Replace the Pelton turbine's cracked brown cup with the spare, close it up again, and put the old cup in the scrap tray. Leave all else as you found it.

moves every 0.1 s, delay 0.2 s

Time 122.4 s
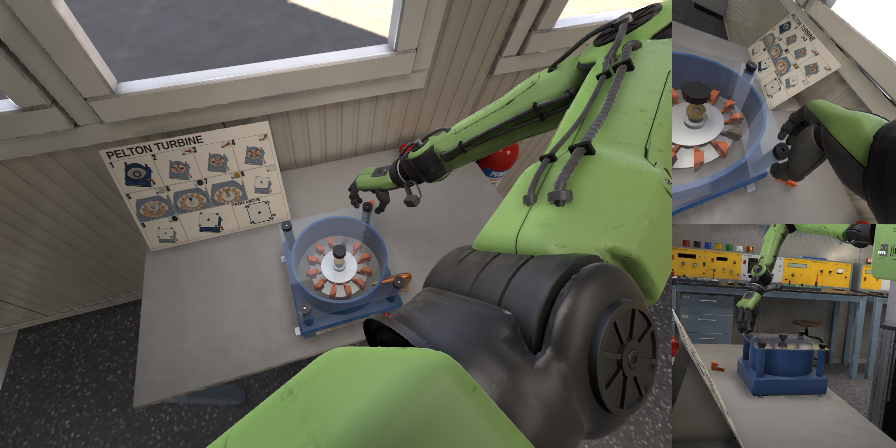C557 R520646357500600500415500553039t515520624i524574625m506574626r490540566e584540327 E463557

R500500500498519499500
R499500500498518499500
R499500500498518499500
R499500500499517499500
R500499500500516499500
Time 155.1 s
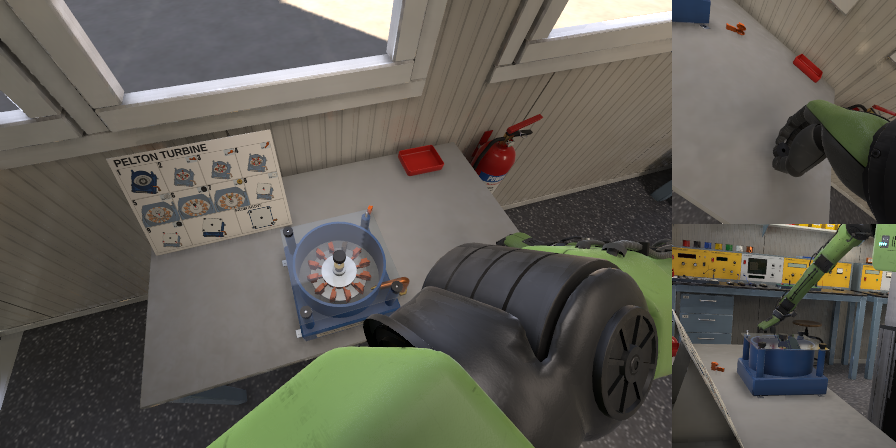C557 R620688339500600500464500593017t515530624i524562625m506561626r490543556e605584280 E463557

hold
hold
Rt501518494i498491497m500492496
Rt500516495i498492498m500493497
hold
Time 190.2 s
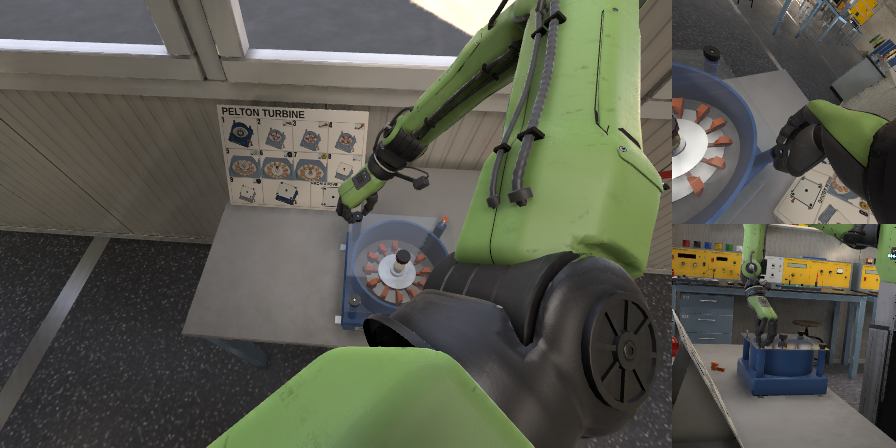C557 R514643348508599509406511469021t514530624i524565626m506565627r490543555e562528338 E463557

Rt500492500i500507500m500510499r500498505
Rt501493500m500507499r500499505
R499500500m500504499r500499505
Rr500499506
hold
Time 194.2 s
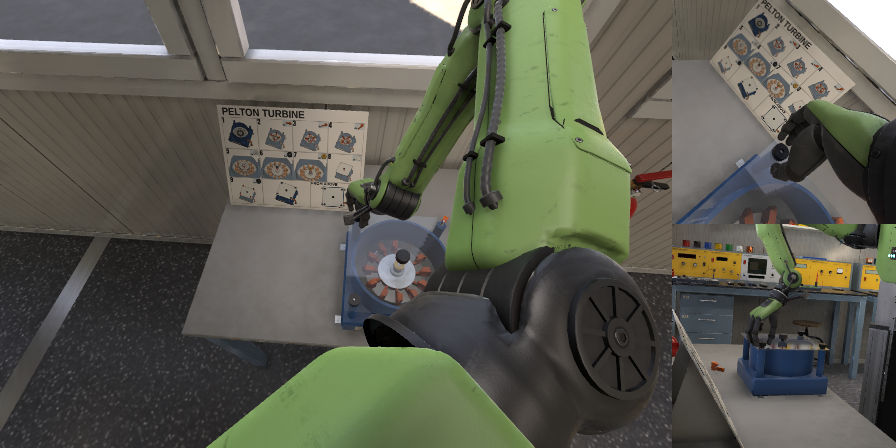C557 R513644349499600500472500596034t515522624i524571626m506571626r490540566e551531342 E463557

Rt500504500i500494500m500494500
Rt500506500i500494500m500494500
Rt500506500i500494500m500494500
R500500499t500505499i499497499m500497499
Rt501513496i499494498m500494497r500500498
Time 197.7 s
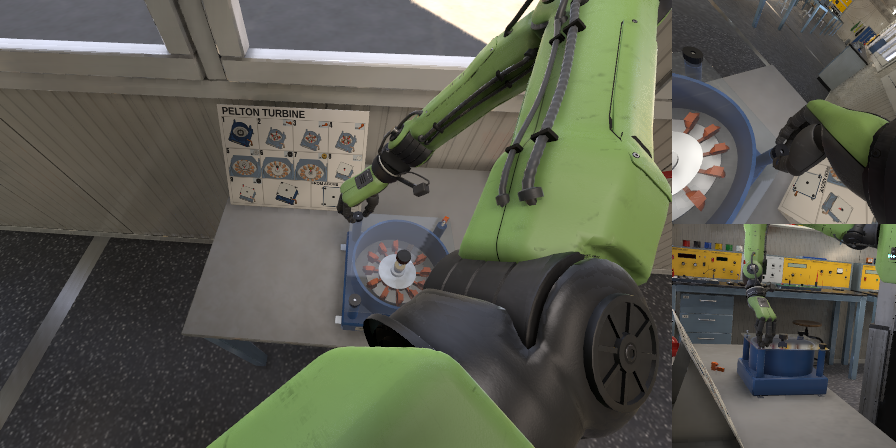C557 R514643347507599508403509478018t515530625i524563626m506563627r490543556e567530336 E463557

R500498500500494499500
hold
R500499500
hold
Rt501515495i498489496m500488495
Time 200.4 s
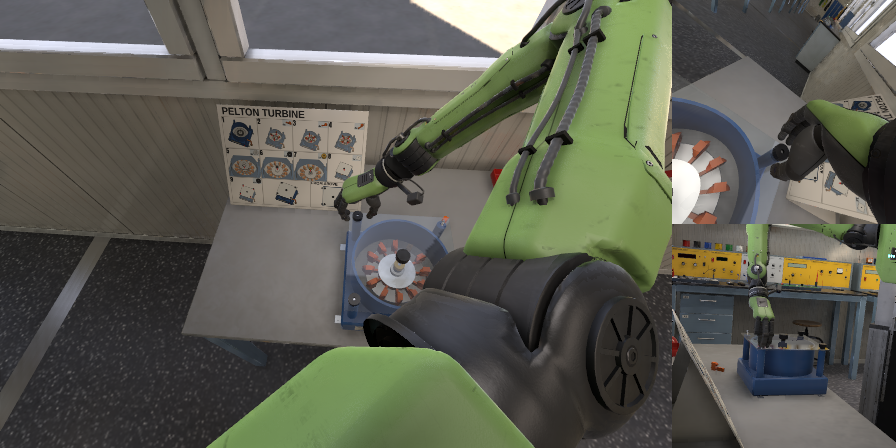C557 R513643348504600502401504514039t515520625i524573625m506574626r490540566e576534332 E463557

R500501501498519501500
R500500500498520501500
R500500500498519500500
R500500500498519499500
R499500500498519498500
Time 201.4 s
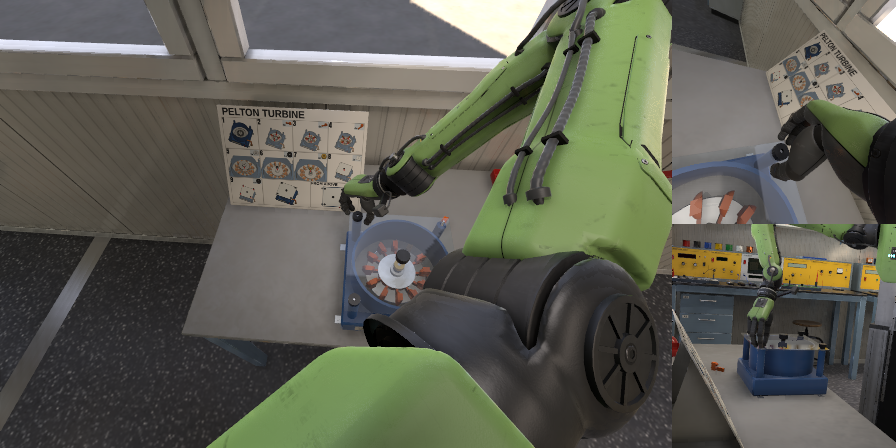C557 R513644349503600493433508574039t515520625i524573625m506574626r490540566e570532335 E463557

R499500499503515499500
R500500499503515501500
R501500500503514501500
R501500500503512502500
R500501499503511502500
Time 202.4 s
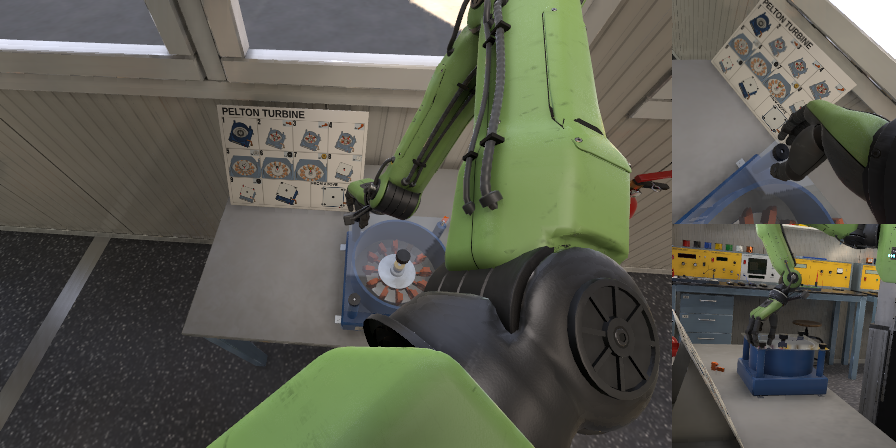C557 R513644349499600500472500596039t515520625i524573625m506574626r490540566e552531342 E463557

hold
Rt500506500i500495500m500494500
Rt500506500i500495500m500494500
Rt500506500i500495500m500494500
Rt500506500i500494500m500494500
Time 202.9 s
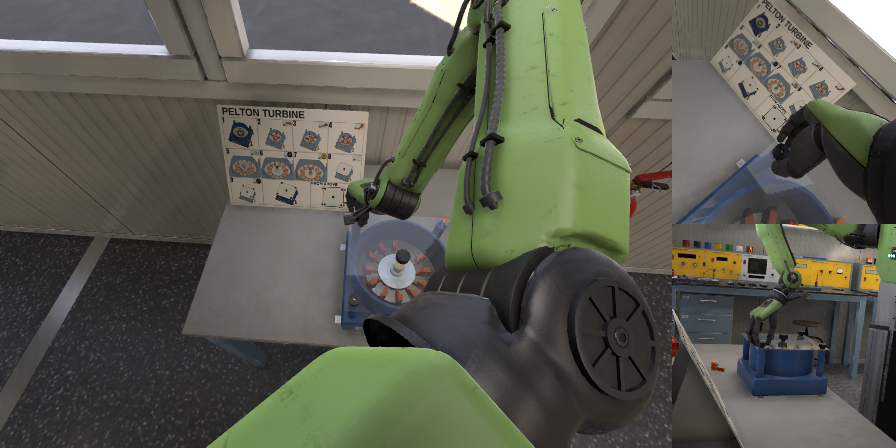C557 R513644349499600500472500596029t515525625i524569626m506569626r490540566e551531342 E463557

Rt500500499i500494500m500494500
Rt501506498i500497499m500497499
Rt501515496i499495498m500495497r500501498
Rt502523493i498492497m500492496r500500497
Rt502524492i498490497m500491496r500500497
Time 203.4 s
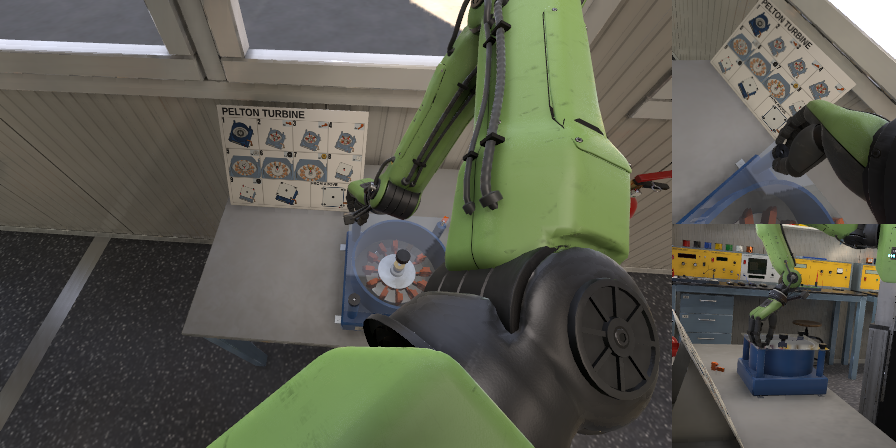C557 R513644349499600500472500596019t515529625i524563625m506562626r490540566e551531342 E463557

R500500500499496499500t503523492m499489495r500500497
R499500501499492498500i498489496r500500497
R499500501498490498500r500500497
R499500501497488498500m500490496r500500497
R499500500497487498500
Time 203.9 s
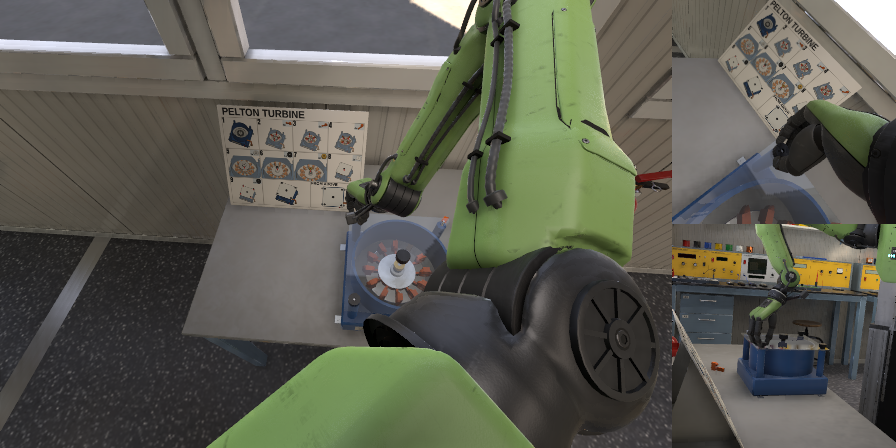C557 R513644349502600497463503593017t516530625i523563625m505562625r490540561e555530341 E463557

R499499500497486499500t501523492i499490497m500491496r500501497
R500499500497485500500
R500499500498484501500
R500499500498483502500t500523492r500501499
R500500500499482502500
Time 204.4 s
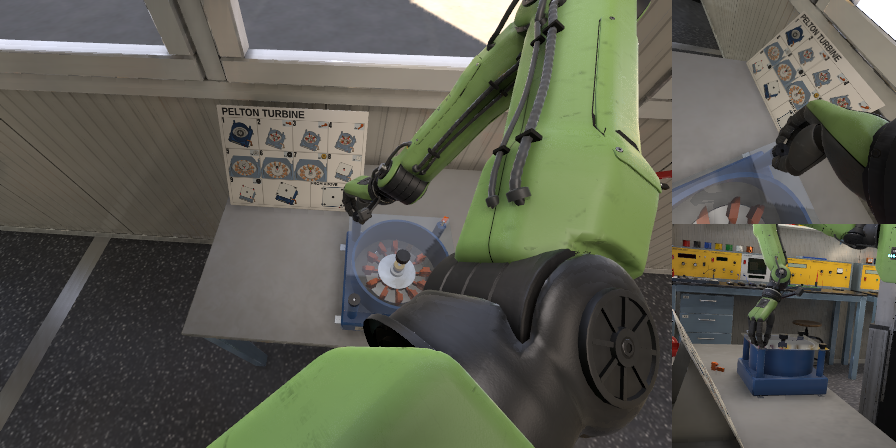C557 R513644349505600493440508580017t517530625i524563625m505561625r490541557e567531336 E463557

R500499499500481503500
R500499499501481503500
R500500499502481502500
R500500499503481501500
R499500499503481500500t499521492i498488496r500501499
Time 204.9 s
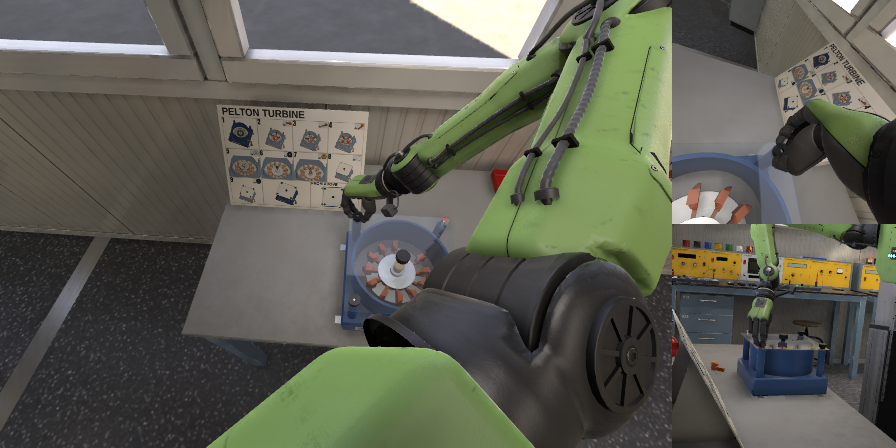C557 R513644348502600495417504555017t516531625i524564625m505562625r490542556e578536331 E463557

R499499499502481500500
R499499499502481499500
R499498499502481499500
R499498499502481498500
R499497499502482498500
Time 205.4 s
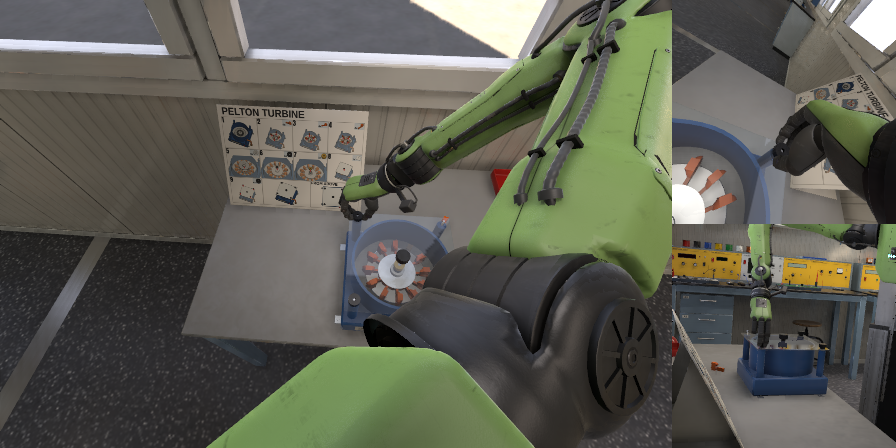C557 R514644348503600501403503523017t515531624i524563625m505562625r490543555e577535331 E463557

R499497499502483498500
R499497499502484498500
R499497499501484498500
R499497499501485497500
R498497499501487497500
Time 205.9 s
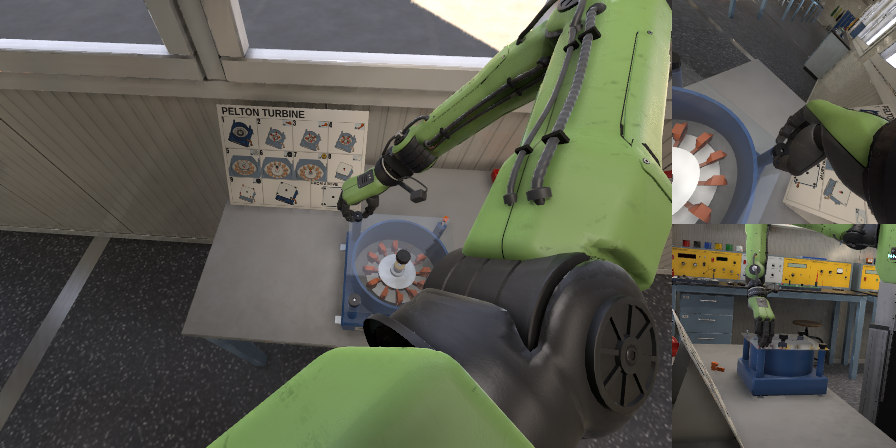C557 R514643348505600505400506495017t515532624i524564625m505563626r490543555e572532333 E463557

R498498498501488498500
R499498498501489498500
R499498499501491498500
R499498499501494499500t500520493m500488494
hold
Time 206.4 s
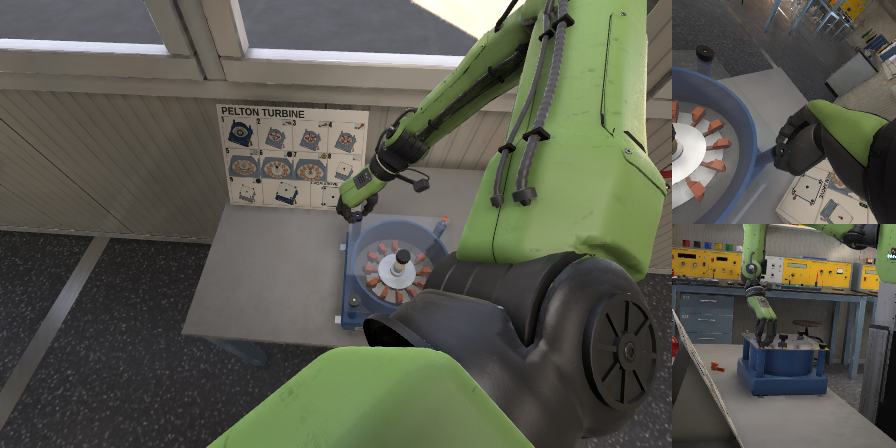C557 R514643348508599508405510471017t514532624i524564625m505564626r490543555e564529337 E463557

R499498499
hold
Rt501515495i498491497m500490496
Rt501505499i499497499m500497499
Rt500499500i500501500m500501500
Rt500498500i500502500m500502500
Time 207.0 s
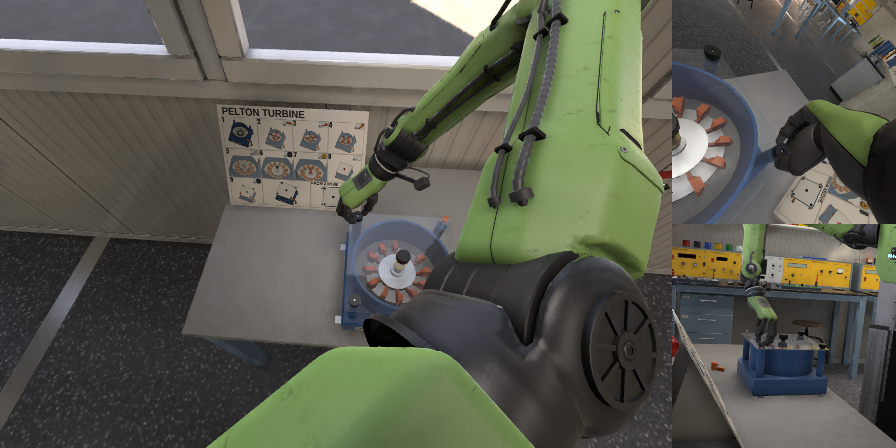C557 R514643348508599509406510469018t513531624i524564625m505564626r490543555e563529337 E463557

Rt500497500i500503500m500503500
Rt500497500i500504500m500504500
Rt501491500i500508500m500508500r500498505
R499500500i500506500m501506499r500497506
Rt501494500r500497507
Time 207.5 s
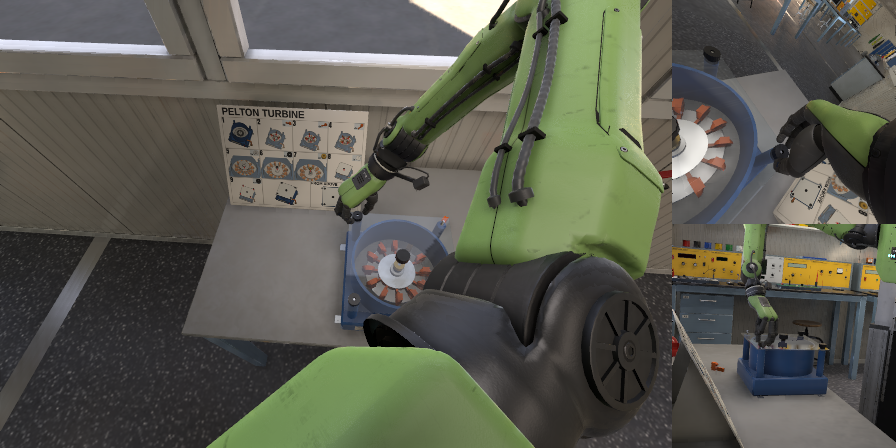C557 R514643348508599509406511469029t513526624i524570626m505570626r490542556e563528338 E463557

Rt501498500r500499506
R500500500500501500500
R500500500499504500500
R500500500499508501500r500500501
R500500500499510502500
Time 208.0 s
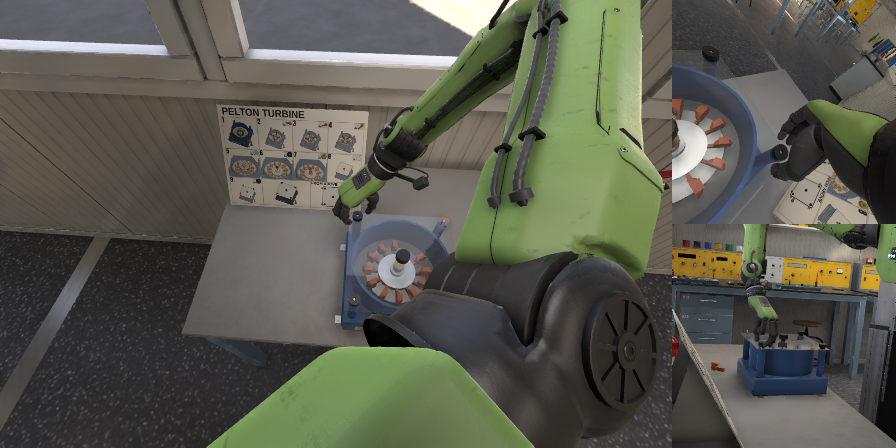C557 R514643348508599509405510471039t515520624i524574626m506574625r490540565e563529338 E463557

R500500500499512502500r500500501
R500500500499513502500
R500501501499514503500
R500501501499515503500
R501501500499516502500
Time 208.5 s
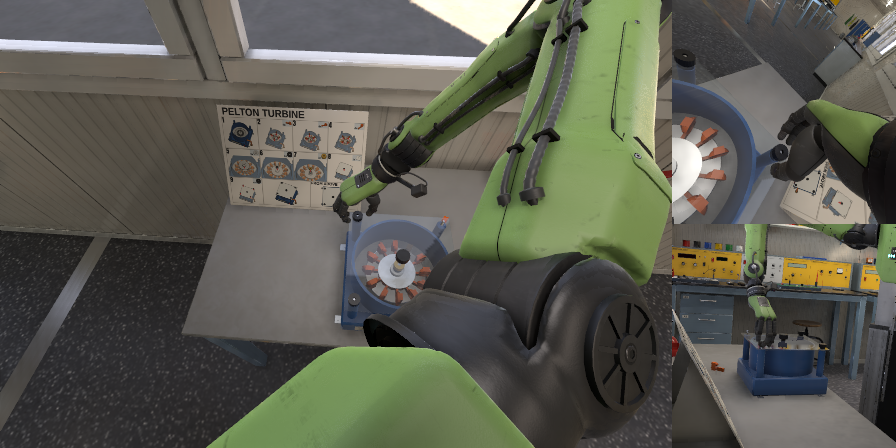C557 R514643348506600505400506493039t515520624i524574626m506574625r490540566e570531335 E463557

R501501500498517501500
R500501500498518502500
R499501501498518502500
R499501500498519501500
R500501500498519501500
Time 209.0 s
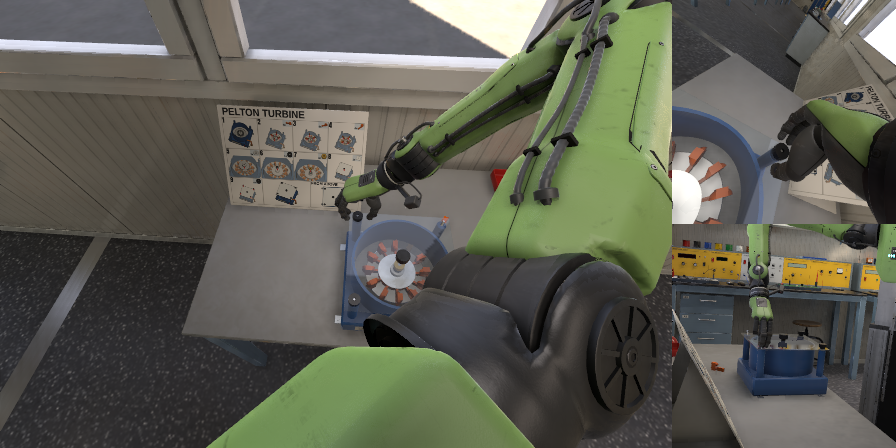C557 R514644348504600501402503521039t515520624i524574626m506574625r490540566e576534332 E463557

R500500500498519501500
R500499500498519500500
R499499500498519499500
R499500500498519498500
R499501501498519498500
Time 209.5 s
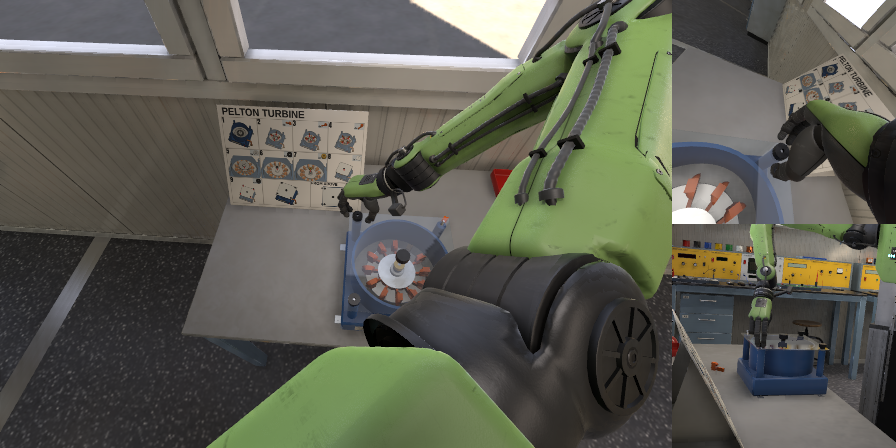C557 R513644348502600495417504556039t515520624i524574626m506574625r490540566e577536331 E463557

R499500500499518498500
R500500500500518497500
R500500500502517498500
R499500499502516498500
R499500499503515499500
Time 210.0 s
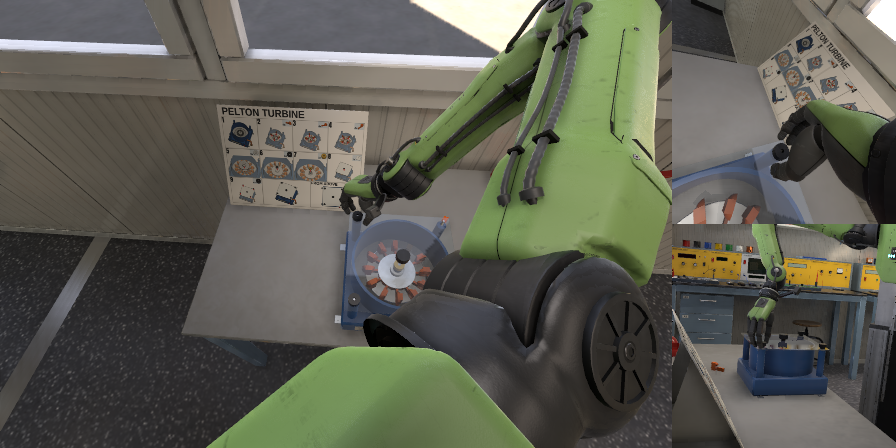C557 R513644349504600493441508580039t515520624i524574626m506574625r490540566e567532336 E463557

R500500499503515500500
R500500499503514501500
R500500499503512502500
R501500500503511502500
R501500500502509502500
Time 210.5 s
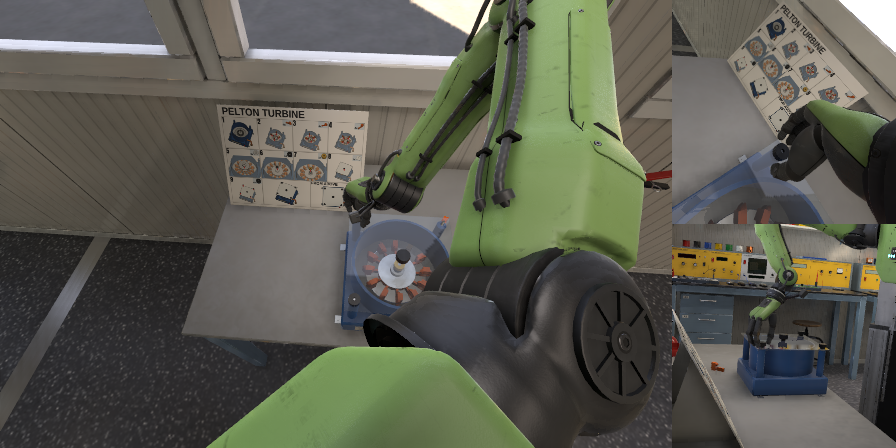C557 R513644349502600498464503593039t515520624i524574626m506574625r490540566e555530341 E463557

R500501499501505502500
R500500500
hold
R500500500500500500500t500505500i499495500m500496500
Ri499494500m500495500
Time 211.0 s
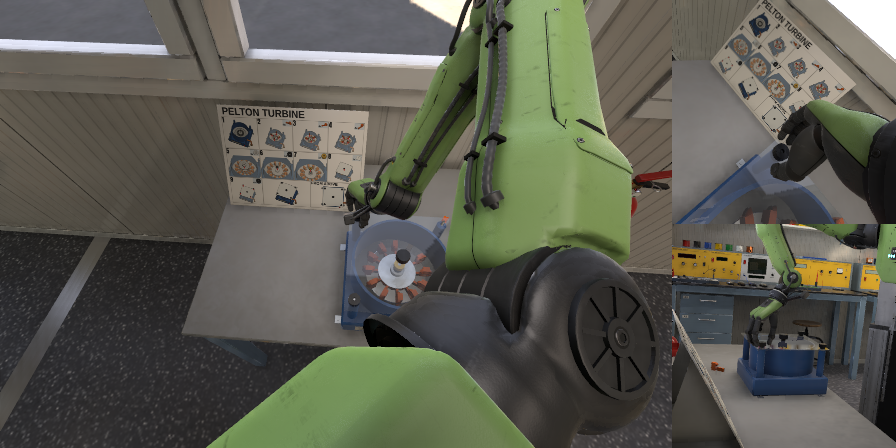C557 R513644349499600500472500596039t515520624i524574626m506574625r490540566e552531342 E463557

Rt500505500i500494500
Rt500505500i500494500m500495500
Rt500504500i500494500m500495500
Rt500504500i500494500m500495500
Rt500505500i500494500m500495500
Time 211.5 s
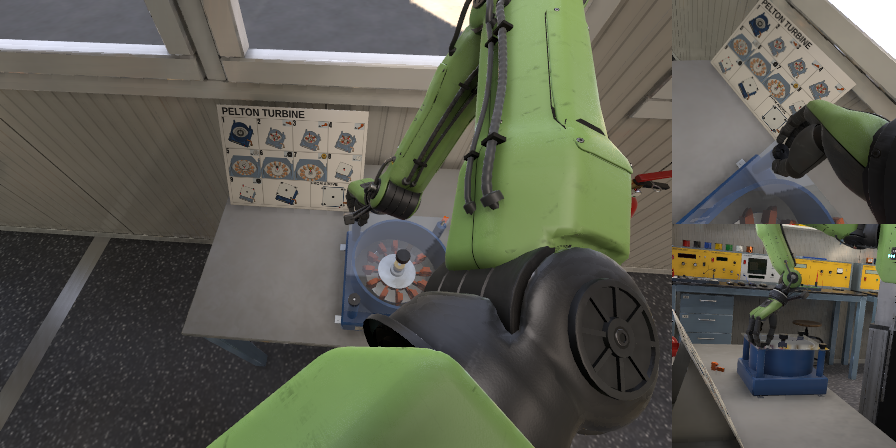C557 R513644349499600500472500596023t515527625i524564626m506566625r490540566e552531342 E463557

Rt500499500i500499499m500495500
Rt500505498i499496498m500498499
Rt501514496i499492498m500496498r500500498
Rt502520494i498489497m500493496r500500497
Rt501516496i499491498m500494498r500500497
Ri498491497r500500497
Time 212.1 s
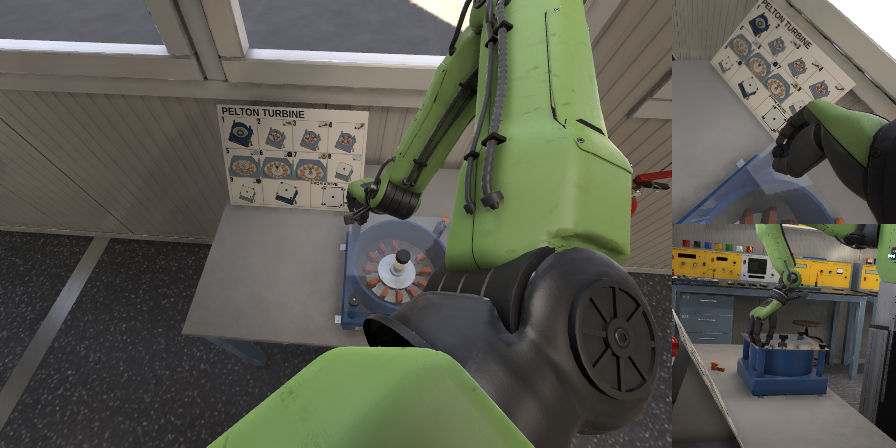C557 R513644349499600500472500596019t515529624i524562626m506563625r490540565e552531342 E463557

R500500500499496499500m500494498r500500497
R500500500498492498500r500500497
R500500500498490497500
R500500500498488498500m499493497r500501497
R499499500497487498500t501517495i499489497m499492497
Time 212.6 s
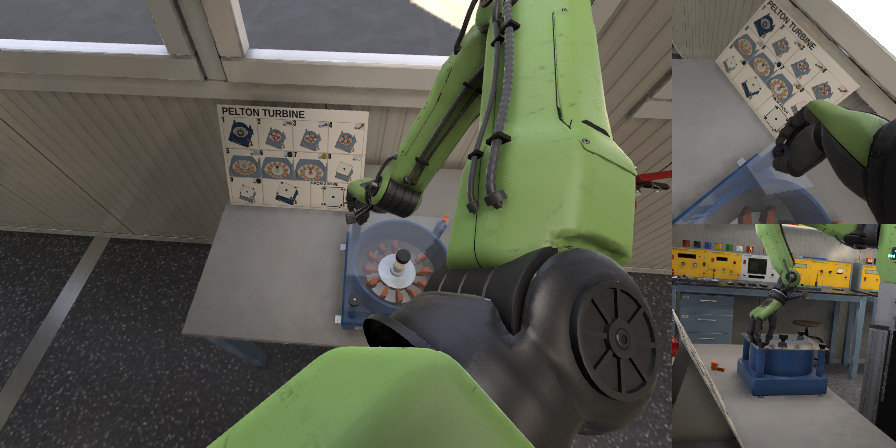C557 R513644349501600498465502594018t515529624i524562626m507563625r490540560e555530341 E463557

R499499500497486499500t502519493i498488496m499491496r500501498
R500499500497484500500r500501498
R500500500497483501500m500492497
R500500500498483502500t501520493r500501499
R500500499499483502500t501521493i498488496m500492497r500501499
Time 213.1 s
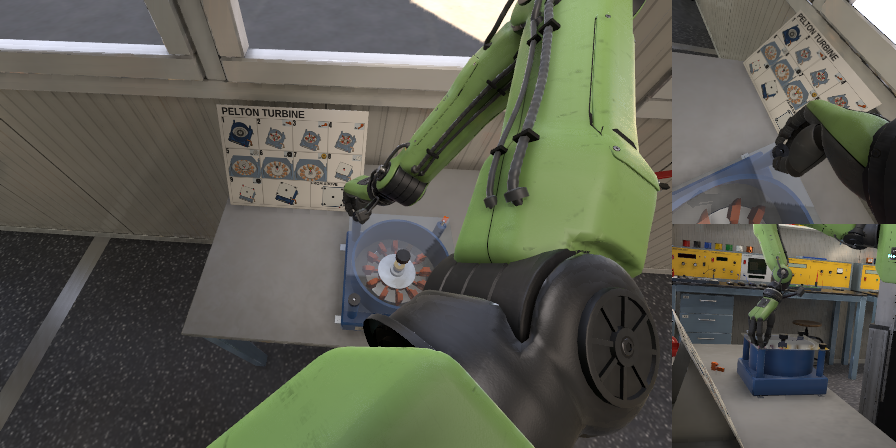C557 R513644349504600494442507581018t516529624i524562626m505562625r490542557e568531336 E463557

R500500499500482502500
R500500499501481502500
R501500499502481502500
R501500500503481502500t501519494i498489496m500493497
R500499500502481500500t501521493i498487495m500491496
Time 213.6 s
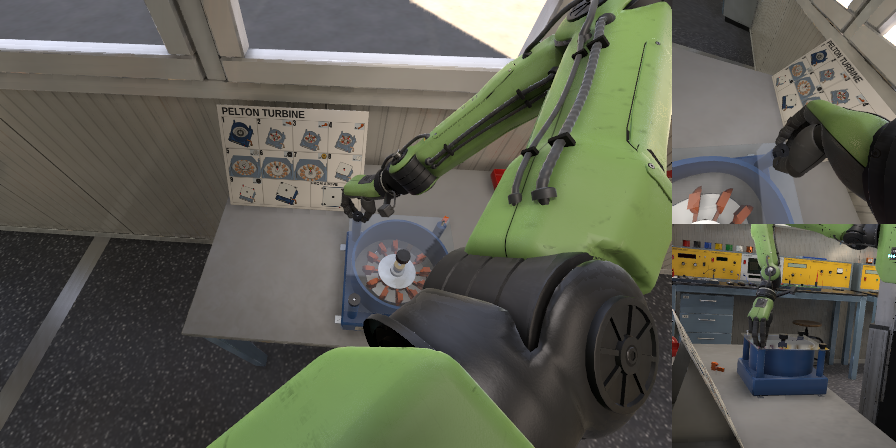C557 R513644348502600495419505558017t515530624i524562626m505562625r490543556e578536331 E463557

R500499500502481499500
R500499500502481499500t501520493
R500499500502481499500i497487496
R500498500502481498500
R500498500502482498500
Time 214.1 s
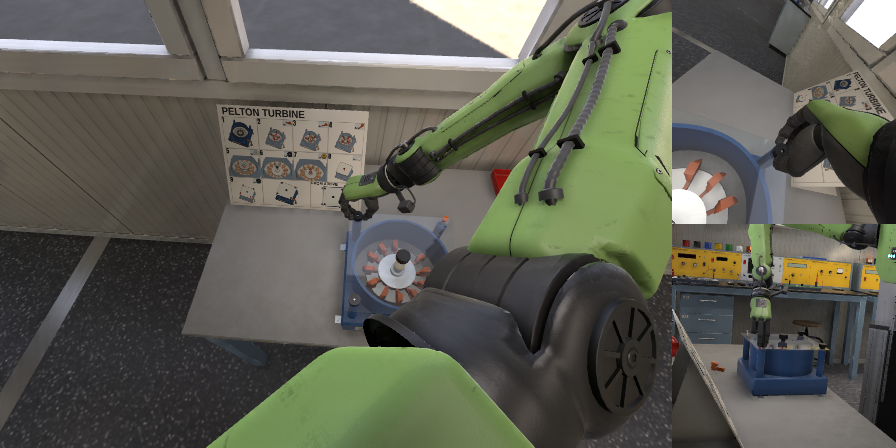C557 R514644348503600500404503527017t515530624i524562626m506563625r490543556e577535331 E463557

R499498500502483498500
R499497500502483497500
R499497499502484497500
R499497499502485497500
R499498499501487497500
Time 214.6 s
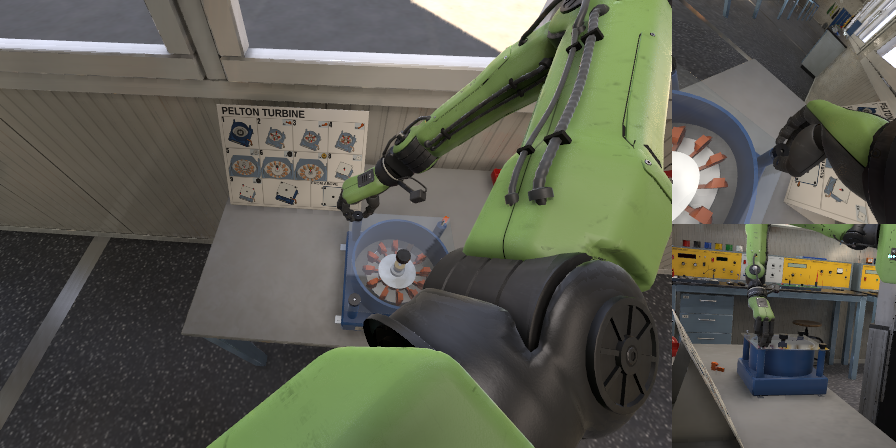C557 R514643348506600505400506494018t515531624i524563626m505563625r490543556e570531334 E463557

R499498499501488498500
R499498499501489498500
R499498499501491498500
R498498500501495498500
R499498500500498499500
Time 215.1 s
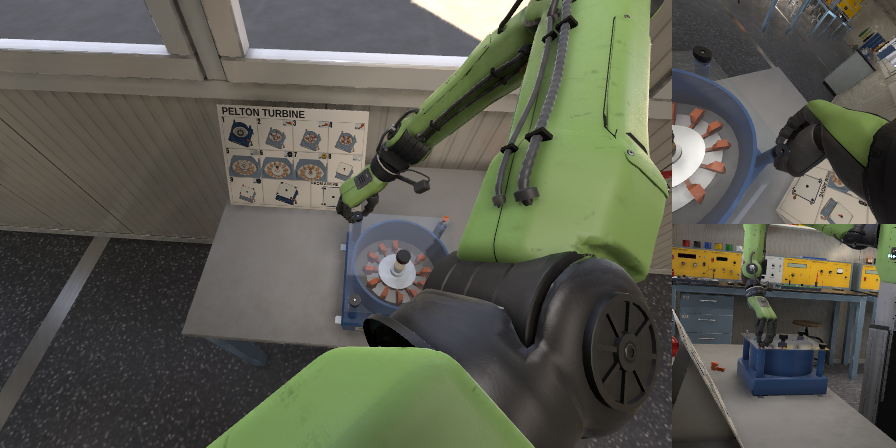C557 R514643348508599508404510472018t514531624i524563626m505564625r490543556e564529337 E463557

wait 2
Rt502514496i498489496m500491496
Rt501505499i500496499m500497499
Rt500499500i500501500m500501500
Rt500498500i500502500m500502500
Rt500497500i499503500m500503500
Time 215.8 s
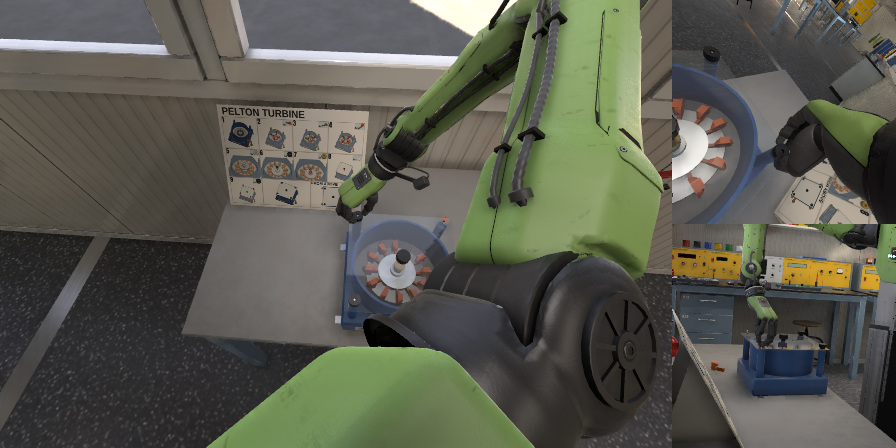C557 R514643348508599508405510469019t514530624i524564626m505565626r490543556e563528337 E463557

Rt500496500i499504500m500504500
Rt500492500i500509499m500508499r500498504
Rt501493500m501506499r500497506
R499500499i500505499r500498508
Ri500501500
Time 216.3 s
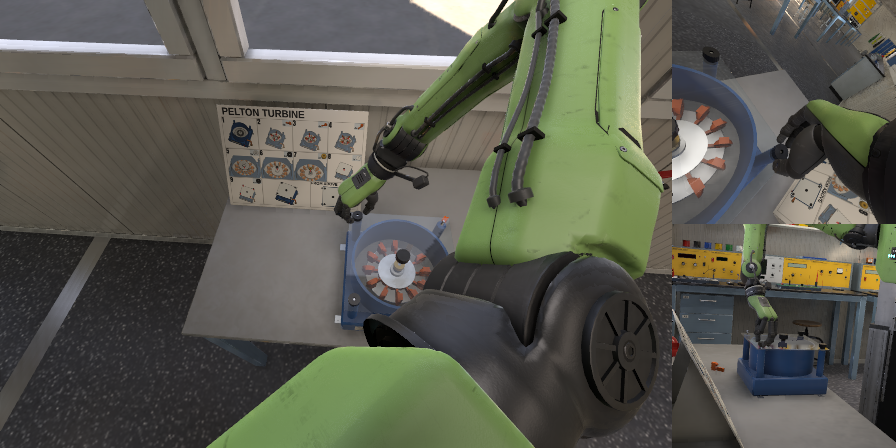C557 R514643348508599509405511469033t514523624i524571626m505572625r490541558e562528338 E463557

Rr500500504
R500500501500504501500
R500500501500508501500
R501500500499510502500r500500501
R500500500499511502500
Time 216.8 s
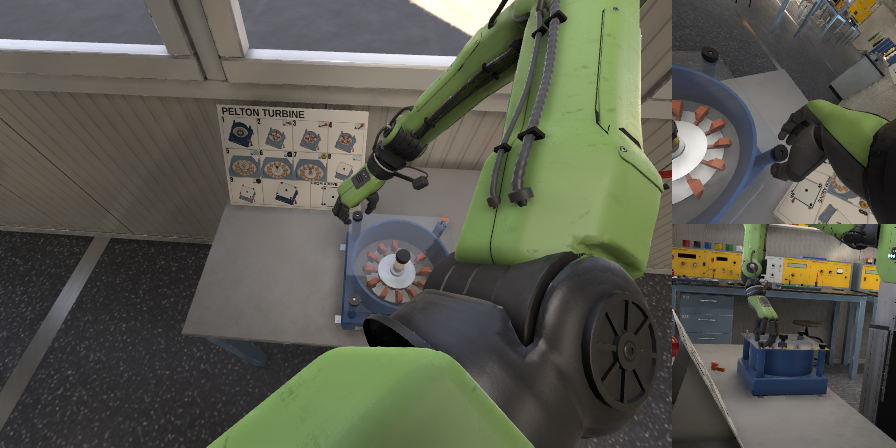C557 R514643348508599508404510473039t515520624i524574625m506574625r490540565e564529337 E463557

R500500500499513502500
R500501500499514502500
R500501500499516503500
R500501500499517503500
R500501500498517502500
